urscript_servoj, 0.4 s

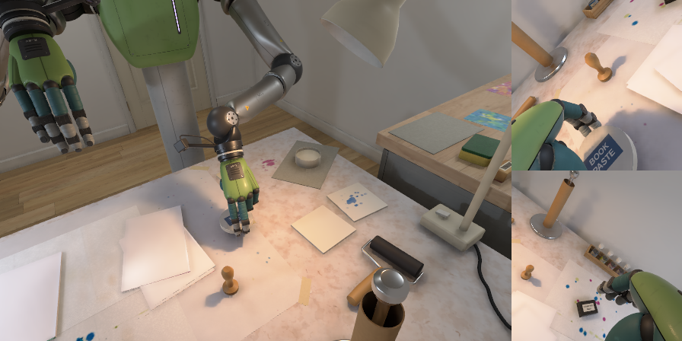R joints 58 33 -38 105 44 -97 33, 594 -171 332, 0 0 -100, 99 17 0, 96, tips 15 -12 123, 21 106 124, 4 106 125, -13 107 122, -28 104 102. L joints 43 21 -64 85 16 -66 57, 600 57 36, 2 0 -100, -100 6 -2, 75, tips 16 -2 125, 24 -92 126, 6 -92 125, -10 -40 58, -22 -40 53. Camera 1101 -39 539, -77 24 -59, 34 94 -7
servoj([1.0199, 0.5759, -0.6581, 1.8298, 0.7715, -1.6902, 0.5783]) # right
rq_move(0) # right
set_thumb([0.015, -0.012, 0.123]) # right
set_index([0.021, 0.106, 0.124]) # right
set_middle([0.004, 0.106, 0.125]) # right
set_ring([-0.013, 0.107, 0.122]) # right
set_little([-0.028, 0.104, 0.102]) # right
servoj([0.7545, 0.3711, -1.1193, 1.4775, 0.2838, -1.1582, 0.9872]) # left
rq_move(55) # left
set_thumb([0.016, -0.002, 0.125]) # left
set_index([0.024, -0.092, 0.126]) # left
set_middle([0.006, -0.092, 0.125]) # left
set_ring([-0.010, -0.040, 0.058]) # left
set_little([-0.022, -0.040, 0.053]) # left

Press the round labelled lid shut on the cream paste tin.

servoj([0.7578, 0.5135, -1.0600, 1.7323, 0.3367, -1.3439, 1.0393]) # left
rq_move(94) # left
set_thumb([0.015, -0.014, 0.125]) # left
set_index([0.023, -0.088, 0.126]) # left
set_middle([0.006, -0.085, 0.125]) # left
set_ring([-0.010, -0.041, 0.057]) # left
set_little([-0.021, -0.041, 0.052]) # left
